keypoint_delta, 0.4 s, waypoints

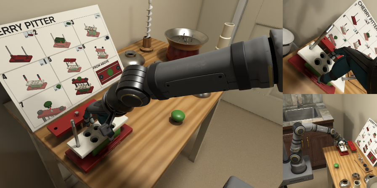R -91 395 339, 0 100 -1, -79 0 62, 70, tips 13 -2 104, 21 80 105, 5 81 105. Base. Camera 456, 3 62 78, 100 -5 0

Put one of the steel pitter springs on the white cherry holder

R497471507490501508509501493t500509500i499492500m500491500 B500500500
